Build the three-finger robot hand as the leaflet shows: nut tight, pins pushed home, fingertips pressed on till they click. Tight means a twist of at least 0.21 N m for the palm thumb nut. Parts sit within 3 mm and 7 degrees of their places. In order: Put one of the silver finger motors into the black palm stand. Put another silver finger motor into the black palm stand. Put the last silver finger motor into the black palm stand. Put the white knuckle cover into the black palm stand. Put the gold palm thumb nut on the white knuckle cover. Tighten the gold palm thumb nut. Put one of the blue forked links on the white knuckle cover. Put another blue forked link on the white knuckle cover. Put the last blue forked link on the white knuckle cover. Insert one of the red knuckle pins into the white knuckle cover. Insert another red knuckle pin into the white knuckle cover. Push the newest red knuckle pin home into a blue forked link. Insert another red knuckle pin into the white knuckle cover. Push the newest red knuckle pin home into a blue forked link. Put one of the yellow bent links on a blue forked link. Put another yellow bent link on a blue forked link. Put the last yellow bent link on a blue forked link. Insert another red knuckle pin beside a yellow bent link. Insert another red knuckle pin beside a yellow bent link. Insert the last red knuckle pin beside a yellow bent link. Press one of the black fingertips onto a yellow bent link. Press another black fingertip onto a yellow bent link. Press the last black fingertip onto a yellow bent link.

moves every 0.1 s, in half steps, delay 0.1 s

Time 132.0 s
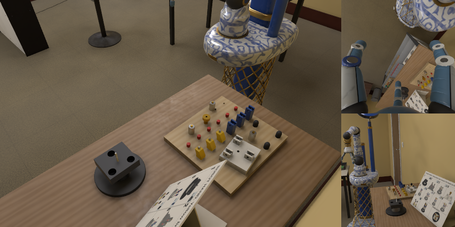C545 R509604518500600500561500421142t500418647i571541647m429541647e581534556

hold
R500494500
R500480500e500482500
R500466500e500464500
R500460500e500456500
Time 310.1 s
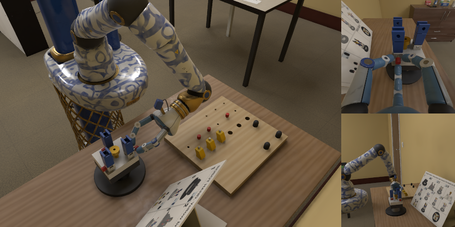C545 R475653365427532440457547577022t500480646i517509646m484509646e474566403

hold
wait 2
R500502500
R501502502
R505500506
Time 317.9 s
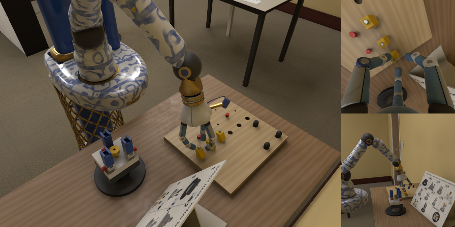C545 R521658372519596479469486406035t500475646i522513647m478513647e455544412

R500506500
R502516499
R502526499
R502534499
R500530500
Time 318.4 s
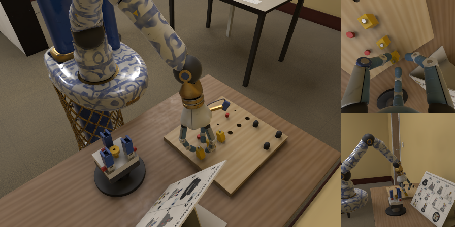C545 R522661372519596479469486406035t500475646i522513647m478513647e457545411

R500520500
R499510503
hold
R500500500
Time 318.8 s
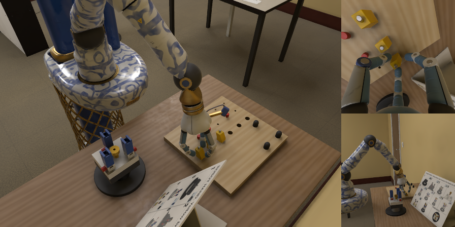C545 R522666372519596479469486406035t500475646i522513647m478513647e459547410

hold
Rt500505500i495497500m505497500
Rt500511500i490494500m510494500
Rt500511500i489493500m510494500
Rt500501500i497498499m503498499
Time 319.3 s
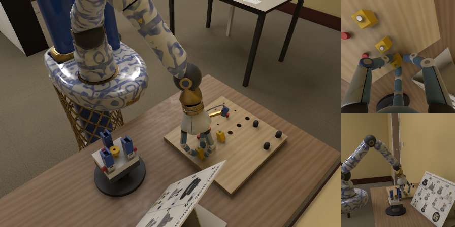C545 R522666372519596479469486406023t500481647i516510647m483510647e459547410

Rt500504497i493496495m508494495
Rt500510494i489494491m514490490
Rt500514493i486492491m516489490
Ri491494494m514489491
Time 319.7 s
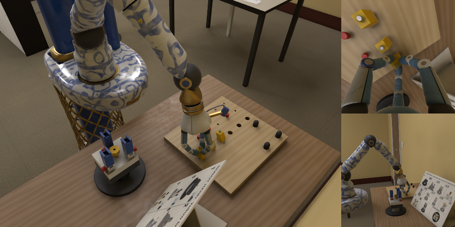C545 R522666372519596479469486406014t500482646i509505643m486510645e459547410

R500496500t500511495i494496497m511490494
R500490500t500509496i497498499m508491495
R500482500
R500474500m508490495
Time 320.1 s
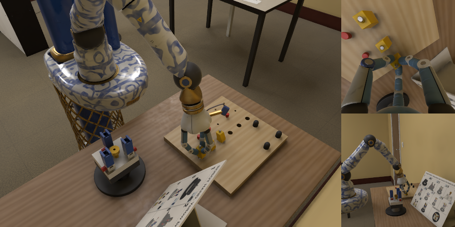C545 R522664372519596479469486406014t500482646i508505643m486510646e459547411

R500472500
R500478500
R499488498
hold
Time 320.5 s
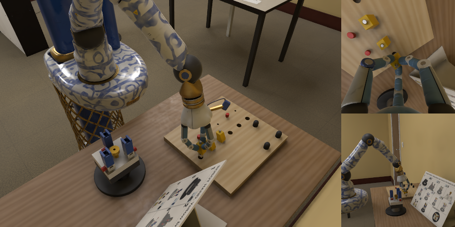C545 R522660372519596479469486406014t500482646i508505643m486510646e456544412

R500498500
Ri496497498m508489495
hold
R500496500
R500492500
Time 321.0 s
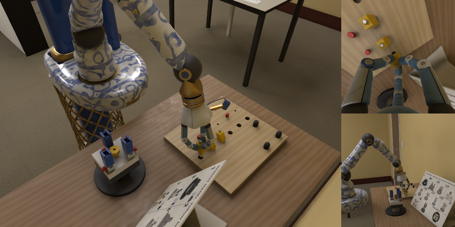C545 R522659372519596479469486406014t500482646i508505643m485509646e456544412

R498476501
R497456499
R487434496e461476515
R470414490502502499500t500510496i498497498m508489494
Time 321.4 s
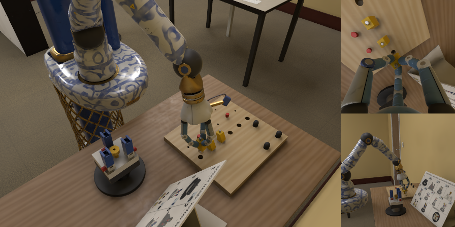C545 R521654372519596479469486406014t500482646i508505643m485509646e454542414

R449402483502504499500i497497498m509488494
R429404479t500512495i495496497m511487493
R413414474500504500500t500514493i493495495m512486491
R401426471502504499500m513486491
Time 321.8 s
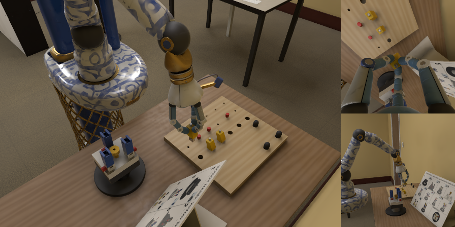C545 R511634368519596479467486407014t500482646i508504643m485509646e441534422

R393438469502504499500
R386448465502504499500t500514493i494495496
R384460464502506499500
R381470463
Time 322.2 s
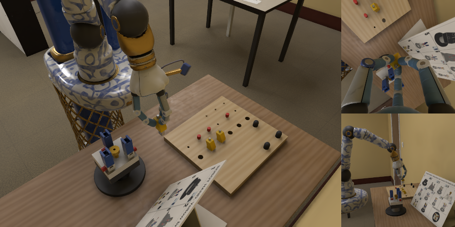C545 R489620361520596479464487408013t500482646i507504642m485508646e431529435

R381480463500504500500
R385492466500506500500
R406510473502506499500t500512494i498497498m510487492
R439528481t500513493i496496497m512486491
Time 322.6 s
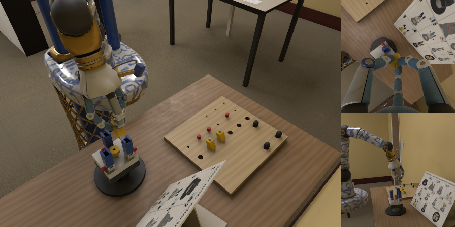C545 R464616353521595478461487409013t500482646i507504642m485508646e427527440

R468532489t500512494i498497499m510487492
R489522496t500511495i499498500m509488494
R498512501i500498500m508489494
hold
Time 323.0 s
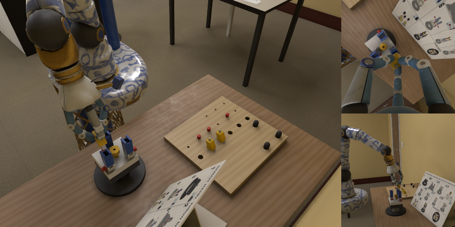C545 R455621351521595478459488409014t500482646i508504643m485508646e425528436

hold
hold
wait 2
R501502497498498501500
R503504496497496499500
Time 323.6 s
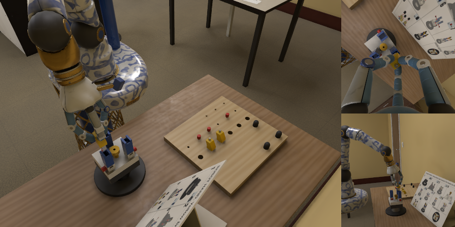C545 R455622351520595478459488409014t500482646i508504643m485509646e425528436

R503506496496492500500
R503506496496492500500
R503506496497494499500
R501506497
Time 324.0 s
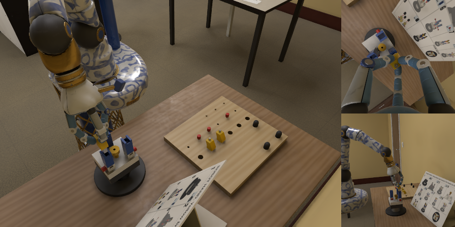C545 R456623350522595477464485408014t500482646i509504643m485509646e425528436

R500508500
R500510500
R500510500e492502493
R500510500e490502494
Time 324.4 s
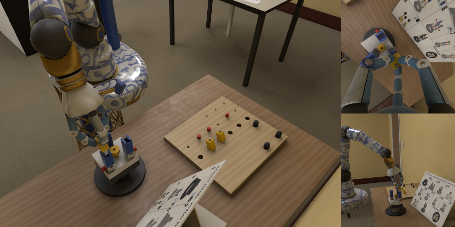C545 R456625350522595476465485408014t500482646i509504643m485509646e424529435

R500510500
R501510502
R500510500
R500508500
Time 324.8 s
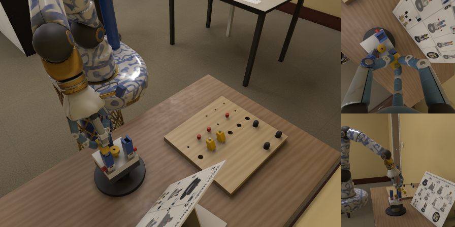C545 R456628350522595477465485408014t500482646i509504643m485509646e423529433

R500506500t500506498i499500500m505494498
Rt500499500i499500500m501500500
Ri501500500m499500500
Rt500498500i502501500m499500500
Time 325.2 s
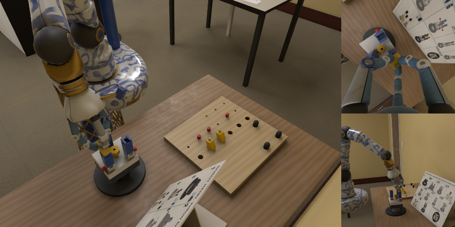C545 R456629350522595476465485408016t500481646i509504644m484510647e423529433

Rt500498500i503501500m498501500
Rt500498499i503502500m498501499
Rt500495500i508505502m495502500
Rt500496500i509506502m496502500
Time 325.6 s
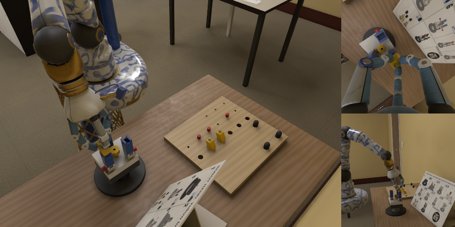C545 R456629350522595476465485408021t500478646i511505644m482510646e423529433

Ri508506502
Ri506504502
hold
hold
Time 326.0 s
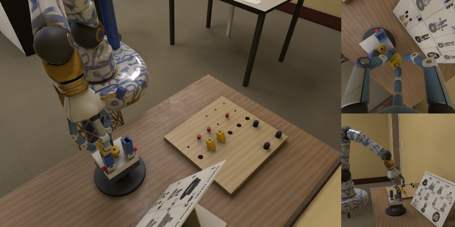C545 R456629350522595476465485408033t500475646i520512646m478512647e423529433

R500494500
R500484500
R500468500
R508452503i501501500
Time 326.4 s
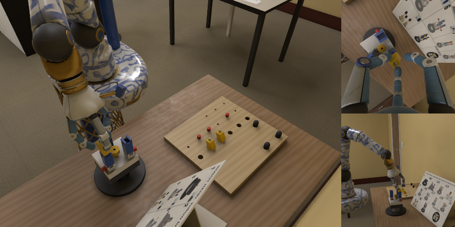C545 R456626350522595476465485408034t500475646i521512647m478512647e423529433

R539452516501498502500
R577464529
R602484539
R611500543501500502500
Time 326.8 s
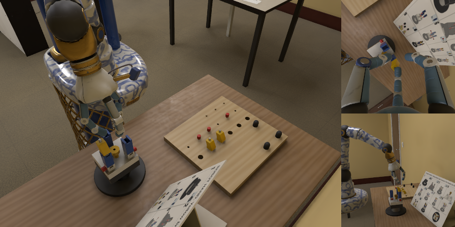C545 R467618354521595477466485407034t500475646i522513647m478512647e427527439

R614514546501498502500
R616522545
R616528545503498501500
R614534544
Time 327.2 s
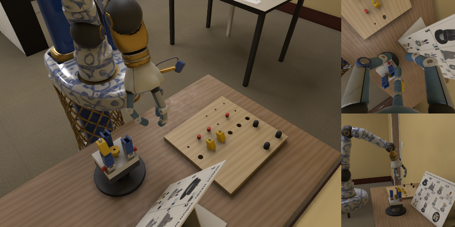C545 R492621364520595478467485407035t500475646i522513647m478512647e431528437

R610544541
R605552541500498500500e547526446
R602562539
R592572537
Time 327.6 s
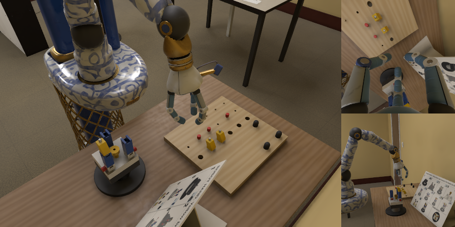C545 R515631374518596479468486406035t500475646i522513647m478512647e440533426

R576584531500498500500
R555590522
R530582512
R511562504
